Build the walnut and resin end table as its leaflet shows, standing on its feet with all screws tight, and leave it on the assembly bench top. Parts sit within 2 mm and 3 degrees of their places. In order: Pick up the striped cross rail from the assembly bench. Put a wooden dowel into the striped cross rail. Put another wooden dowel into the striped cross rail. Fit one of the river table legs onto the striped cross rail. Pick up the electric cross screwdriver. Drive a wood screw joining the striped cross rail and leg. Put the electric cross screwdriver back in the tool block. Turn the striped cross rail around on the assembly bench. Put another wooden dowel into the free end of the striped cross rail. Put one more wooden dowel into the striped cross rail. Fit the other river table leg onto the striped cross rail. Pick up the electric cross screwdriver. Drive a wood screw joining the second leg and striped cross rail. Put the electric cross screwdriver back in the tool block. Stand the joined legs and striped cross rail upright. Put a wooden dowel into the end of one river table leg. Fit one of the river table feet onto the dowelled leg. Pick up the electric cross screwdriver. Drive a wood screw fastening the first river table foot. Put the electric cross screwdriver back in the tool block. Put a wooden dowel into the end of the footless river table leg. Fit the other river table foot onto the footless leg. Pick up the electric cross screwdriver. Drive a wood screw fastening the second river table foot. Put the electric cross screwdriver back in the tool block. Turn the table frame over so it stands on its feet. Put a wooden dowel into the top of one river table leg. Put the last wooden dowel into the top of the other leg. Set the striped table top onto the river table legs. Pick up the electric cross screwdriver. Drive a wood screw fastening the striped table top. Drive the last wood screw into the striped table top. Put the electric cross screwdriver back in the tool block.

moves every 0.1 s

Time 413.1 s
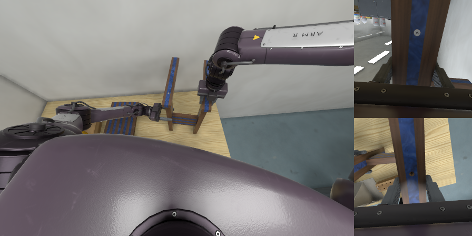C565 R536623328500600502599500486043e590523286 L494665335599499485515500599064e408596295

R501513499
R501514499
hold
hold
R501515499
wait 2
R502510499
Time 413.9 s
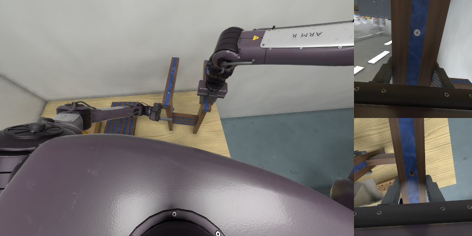C565 R536623329500600503599500486043e590523287 L494665336599499485515500599064e409596296

R502507498499500501522
R501505498
R501503498
hold
L500499498
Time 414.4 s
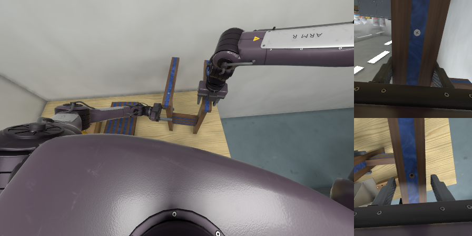C565 R536623328500600502599501486065e591523286 L494665334599499485515500599064e408595294

hold
hold
hold
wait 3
R501500497
hold
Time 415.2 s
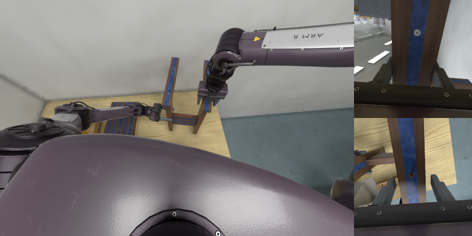C565 R536623327499600502599501486065e591523285 L494665334599499485515500599064e408595294

hold
hold
R501480498
R502460498500501501529
R507454495501505506500
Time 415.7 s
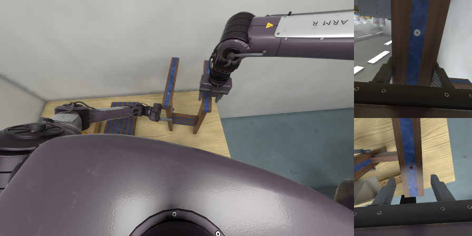C565 R536612327498600502599503485065e593519283 L494665334599499485515500599064e408595294

R514459492501511513500
R523473491501517521500e553509457
R528488492500522527500
R525504494495523529500
R519517499491522529500
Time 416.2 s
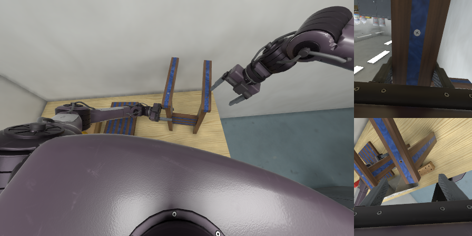C565 R548605324456590507576541451094e618528260 L494665335599499485515500599064e407595294

R516528505489521529500
R516535507488520529500
R516540506487520529500
R516543504486519529500
R516543499481515528500
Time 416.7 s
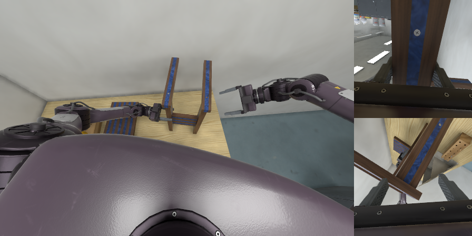C565 R557626327418556511524552418094e627550248 L494665334599499485515500599064e407595294

R514541495478511528500
R511540494477509528500
R511541493476508528500
R509538495476508528500
R504533496478508527500
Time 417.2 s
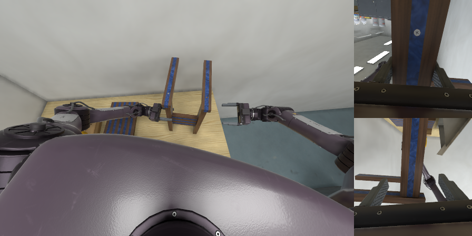C565 R563648325401511511490512401094e618575254 L494665334599500485515500599064e407595294

R486525499485505518500
R469517502493503509500
R465507504498501503500
R472501502
R484498502
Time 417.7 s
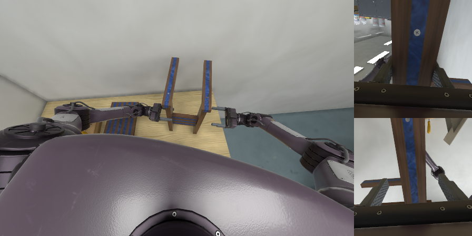C565 R550654327401500514486500401094e608589257 L494665334599500485515500599064e407595294

hold
R500499499
hold
R499499499
R491497500500500501500
R482496502
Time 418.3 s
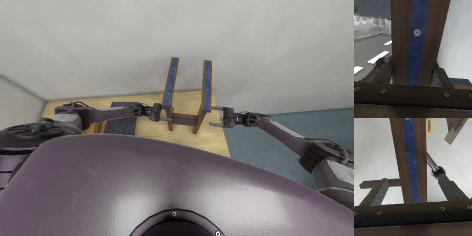C565 R547654327401499514486500401094e608590257 L494665334599500485515500599064e407595294

R476496503
R473497503
R474498502
R477498502
R482498501
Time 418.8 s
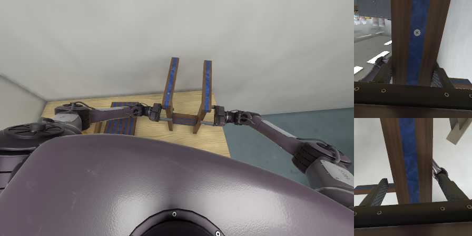C565 R533652329401499514486500401094e605593258 L494665334599499485515500599064e407595294

R487499500
R493499500
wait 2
R501499498500500500460
R500499498500500500460
R500500499500500500460
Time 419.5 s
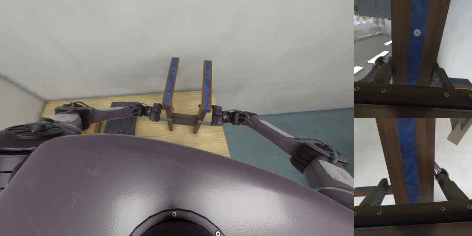C565 R531652330401499514486500401090e604593258 L494665334599499485515500599064e407595294

R500500499500500500460
R500499499500500500460
R500498499500500500460
R500498499500500500490
R500498499500500500490
R500499499500500500490
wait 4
L501499498500501500526
hold
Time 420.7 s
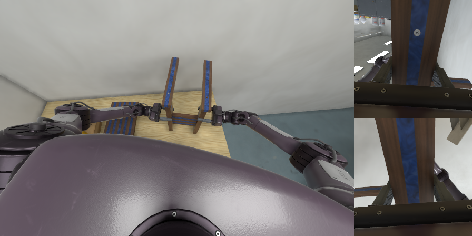C565 R531653330401499514486500401064e604593258 L494665334599499485515500599064e407595294

hold
hold
hold
hold
R500499498
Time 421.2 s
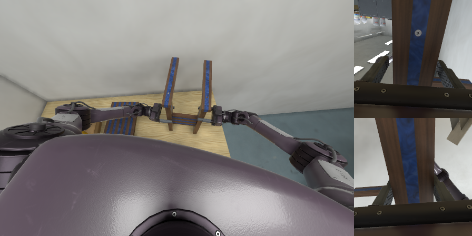C565 R531653330401499514486499401064e604594258 L494665334599499485515500599090e408595294

hold
hold
hold
L484489501
L468478503501500500478
L455474505502501502500
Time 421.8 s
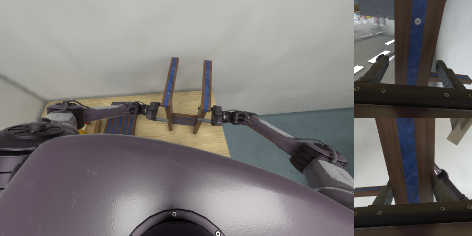C565 R530653330401499514486500401064e604593258 L487661335599500485515500599090e402591293

L449475503504502504500
L444484501511503509500
L441494498517504514500
L441499497520505516500
L441501497520505517500
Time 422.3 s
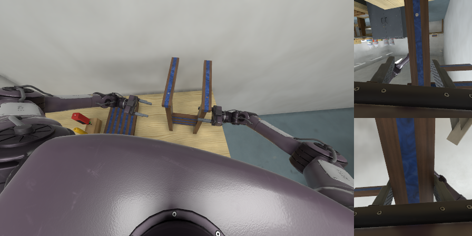C565 R531653330401499514486500401064e604594258 L457654336596523482523481595068e388569292

L440502497520505518500
L439501497520505518500
L438500497519508518500
L438500497517511518500e496485495
L437500498516512518500e497492497
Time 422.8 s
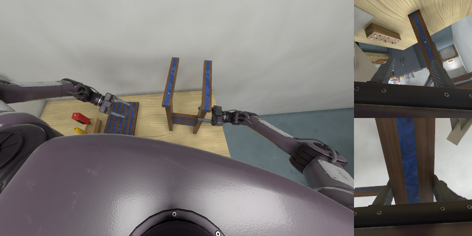C565 R531653330401499514486500401064e604594258 L423655335580559486544459580068e381553287

L437499497515513519500e497496496
L438499498515514519500e498499495
L437499498515514519500
L437499499514515519500
L437499500512516519500
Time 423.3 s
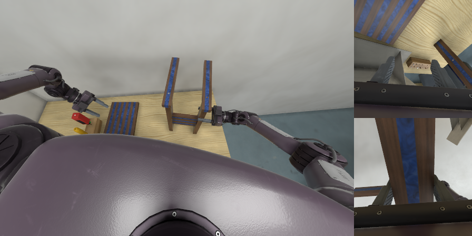C565 R531653330401499514486500401064e604594258 L387655334551586491575461553068e378551282

L437499499509516520500
L436498498508517520500
L436497498508517520500
L436497498508517520500
L443501499507515518500
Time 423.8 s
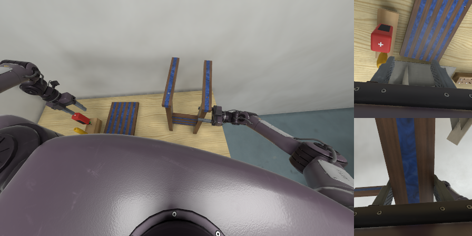C565 R531653330401499514486500401064e604594258 L352654333515599495597486520068e377550279

L454507500506513515500
L474513500504508510500
L492515500
L500512500
L500507500
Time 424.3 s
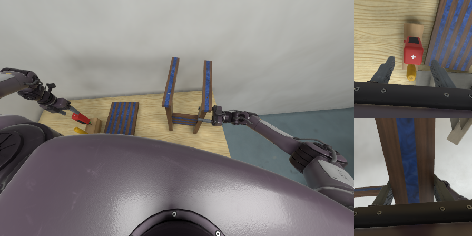C565 R531653330401499514486500401064e604594258 L339661333500600500600500508068e378551281

L500503500
hold
L501499498
L501499498
L501499499
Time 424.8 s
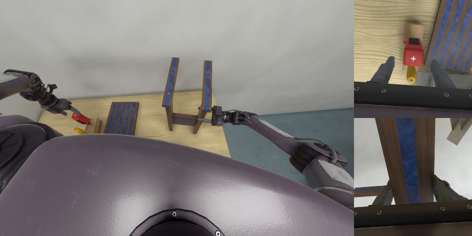C565 R531653330401499514486500401064e604594258 L339662334500600500600500508068e378552281

hold
hold
hold
L501507498
L502517499
L502523499
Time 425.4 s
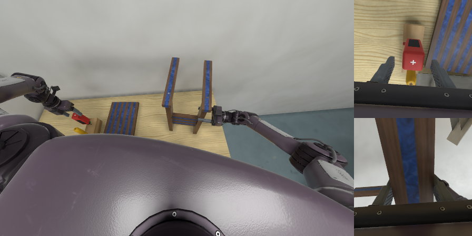C565 R531653330401499514486500401064e604594258 L340668334500600500600500508068e379553284

L501525500
L500527499
L501527498
L501524498
L500520499
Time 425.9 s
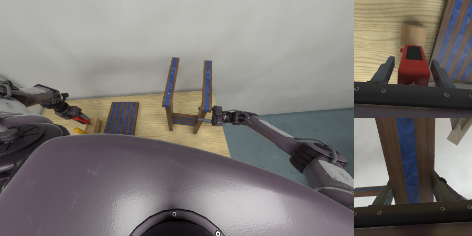C565 R531653330401499514486500401064e604594258 L339682334500600500600500508068e385563290

L500516499
L501511498
L501505498500500501500
hold
hold
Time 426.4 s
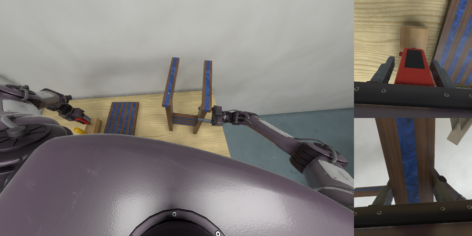C565 R531653330401499514486500401064e604594258 L339687334500600500600501508068e388569292

L500498499501500500460
L500499499500500500460
L501499498500500500460
hold
hold
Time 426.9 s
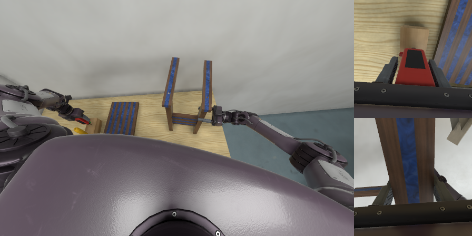C565 R531653330401499514486500401064e604594258 L339687334500600500600500508056e388569292

L501498498500500500460
L501498498500500500460
L501498498500500500490
L501498498500500500490
L501498498500500500490
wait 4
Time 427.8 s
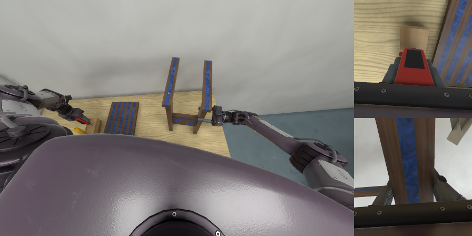C565 R531653330401499514486500401064e604594258 L339687334500600500600500508042e387569291

hold
hold
L501497498
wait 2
L501478499
L501457499
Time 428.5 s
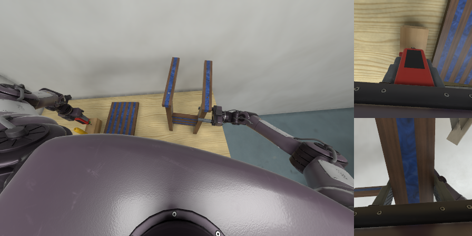C565 R531653329401499514486499401064e605593258 L339684334499600500600501508042e386565290

L501443498500500500500
L502438497
L505437494
L511441489
L524458475500500497500
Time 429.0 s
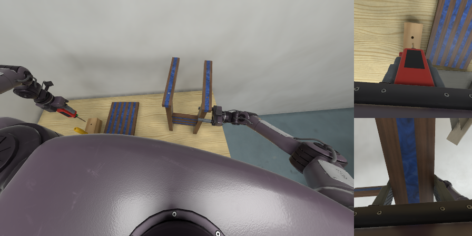C565 R531653330401499514486500401064e604594258 L341653332499600500600501508042e375550273

L538479462500500494500
L545493457500500493500
L548499458501500493500
L552501464501500494500
L557500471500500494500e504503467
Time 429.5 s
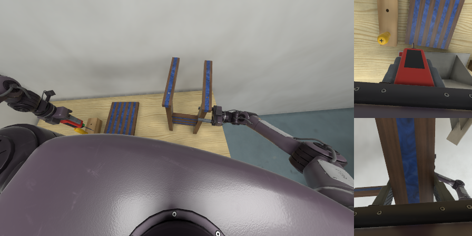C565 R531653330401499514486500401064e604594259 L365649311510600501599490508042e373549244

L561499480500500495500e503505478
L562499488500500496500e503504486
L562499492e501504496
L562499497e499503507
L562498500e497503518
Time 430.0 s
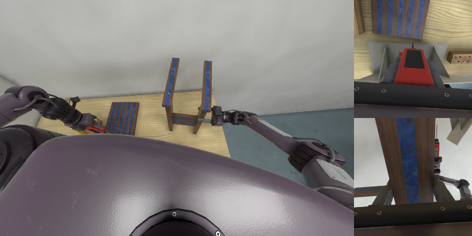C565 R531653330401499514486500401064e604594259 L398650305515599501599485508042e374552238

L562496504e496502528
L561496505e496500537
L561497507e498499548
L561497507
L561497505
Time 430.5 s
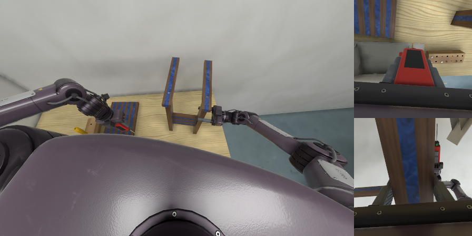C565 R531653330401499514486499401064e604594258 L432648309515599501599485508042e373551260

L562497502
L562497499
L561498493500500500500
L559500485500500502500
L552502473500500504500
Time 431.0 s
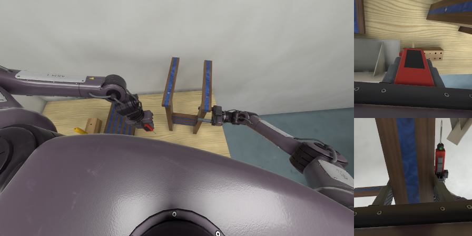C565 R531653330401499514486499401064e604593258 L465648307513599501599487508042e389549299

L543505461500500506500
L532507450500500507500
L521510446499500507500e569521536
L514521456499500505500e557526521
L509530469499500503500e540527509
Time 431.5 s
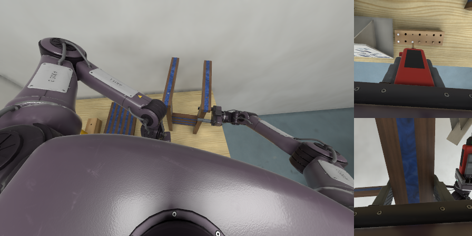C565 R530653330401499514486500401064e603594258 L480656283501600500600499507042e423560322

L504528484
L501520495500500500500
L500512499
L499507499
L500503499
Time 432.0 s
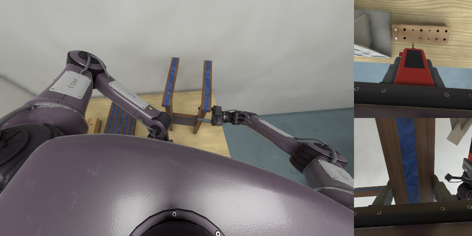C565 R531653330401499514486499401064e604594258 L482666279500600500600500507042e429567322

hold
L500499499
hold
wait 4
L499500499
hold
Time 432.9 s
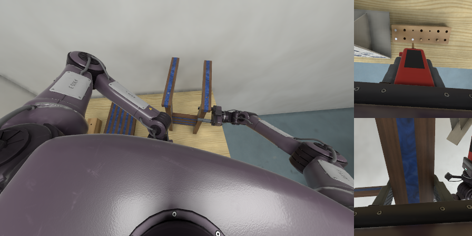C565 R530653330401499514486500401064e604594258 L482667279500600500600500507042e428568322

L499499499
hold
hold
L500504501
L499509503
L499510502
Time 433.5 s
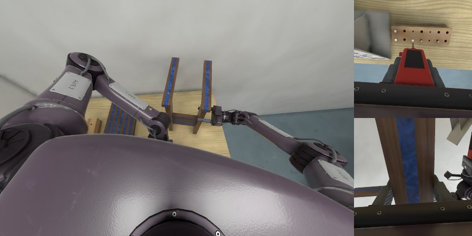C565 R530653330401499514486500401064e604594258 L481670280500600500600500507042e427569321

L499508501
L499506500
L500505499
L500504498
L500504499
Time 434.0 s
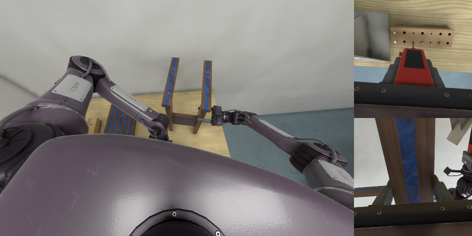C565 R530653330401499514486500401064e604594258 L481674280500600500600500507042e427571321

L500504499
L500505499
hold
L499506500
hold
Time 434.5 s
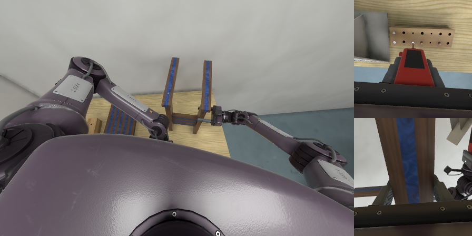C565 R530653330401499514486500401064e603594258 L482675281500600500600500507042e427571321

hold
hold
hold
hold
L499486499
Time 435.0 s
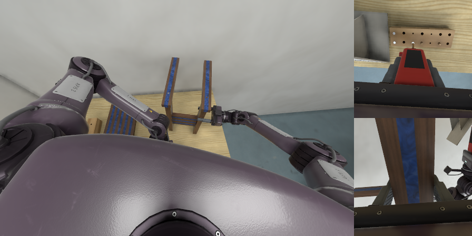C565 R530653330401499514486500401064e603594258 L482675281500600500600500508042e427571321

L499466499e500481505
L500449500e501472507
L501443500e502466508
L505442504500502500500e506459508
Re499499502 L511443509501504500500e513447508
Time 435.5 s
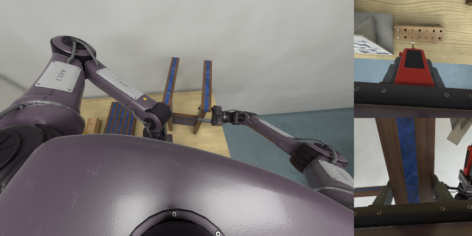C565 R531652330401499514486500401064e604593258 L482649282501600500600499507042e428555324

L517446515501507500500e513437504
L522449520500510500500e507444498
L525451523500512499500e502449492
L526452524501512499500e502454490
L527453525501512499500e501464490
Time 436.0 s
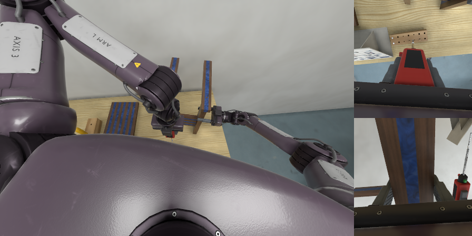C565 R530653330401499514486499401064e604593258 L494622293502600500599498488042e432526323

L526453525500513499500e501465487
L525453526500513499500e503462484
L523453526501513499500e504467484
L521453526501512499500e505467482
L518453527500511499500e507469481
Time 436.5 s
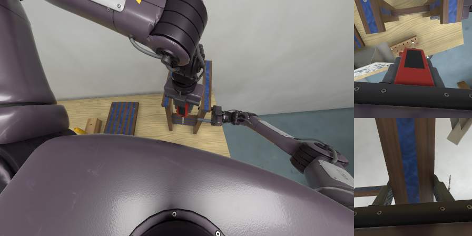C565 R530653330401499514486500401064e604593258 L507596308503600500593497464042e434507314

L516451528501511500500e510471481
L516451528501512500500e514470478
L518452528501513500500e521473478
L523453527501513500500e530474476
L530457523501512501500e543475473
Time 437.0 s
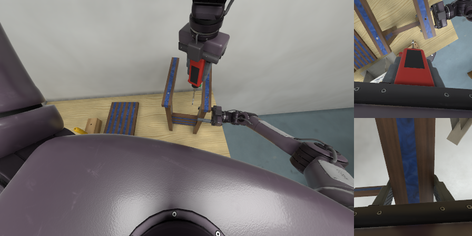C565 R530653330401499514486500401064e604593258 L518570324503600500582497443042e443491301

L535463519501512502500e553482475
L535479515501511502500e552495484
L531496511501509501500e543504493
L516509505e523507502
L503514501500501500500
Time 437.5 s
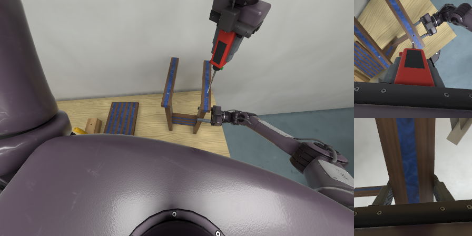C565 R530653330401499513487500401064e603593258 L534562332499600500571501430042e464487294

L497512499
R500499499 L497507498
hold
L499500498
L499500498
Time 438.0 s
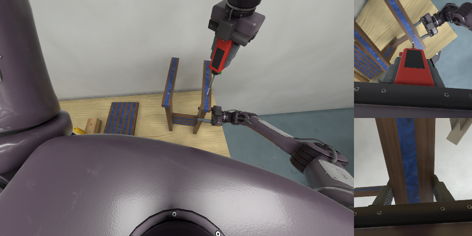C565 R530653329401499513487500401064e604593258 L534566332500600500571500430042e464489296

hold
hold
hold
hold
hold
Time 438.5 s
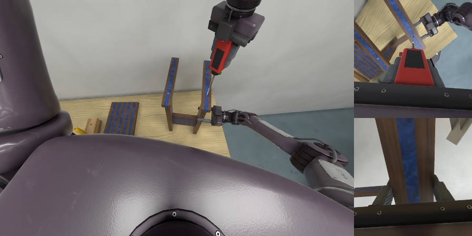C565 R530653329401499513487500401064e603593258 L534567332500600500571500430042e464489296

L497498498
hold
hold
hold
L501502501
L504506503
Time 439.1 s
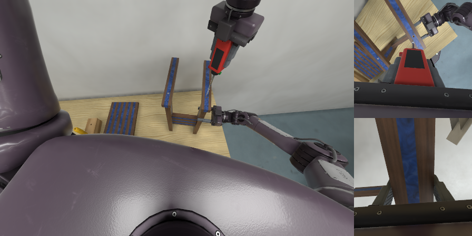C565 R530653330401499513487500401064e604593258 L534567332500600500571500430042e464489296

L503507502
L501506500
L499505499
L498505498
L498504498
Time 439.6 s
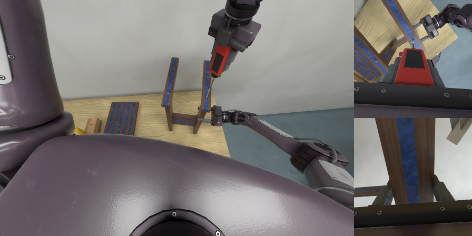C565 R530653329401499514486499401064e603593258 L536571333500600500571500430042e465491298

L498504498
L498503499
L499503499
hold
hold
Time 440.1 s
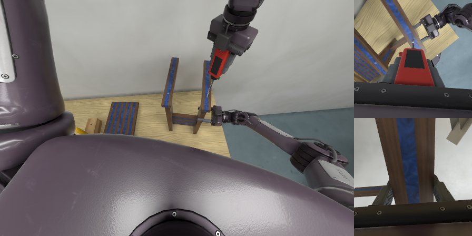C565 R530653329401499513487499401064e604593258 L536574333500600500571500430042e465492299

hold
L498500498
L498503498
L498505499
L499505499
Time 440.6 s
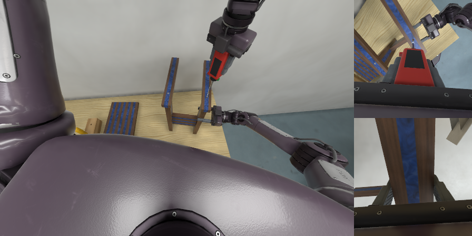C565 R530653329401499513487500401064e604593258 L535576333500600500571500430042e465493300

L499505499
L498505498
L498505498
L499505499
L498505499
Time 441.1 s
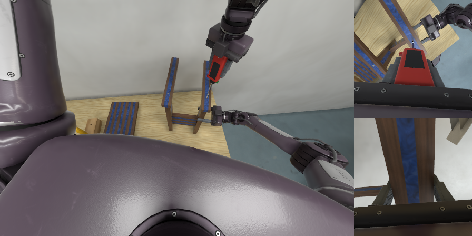C565 R530653329401499514486500401064e604593258 L536579333500600500571500430042e465494302

L498508498
L498511499
L498513499
L497515499
L497516499
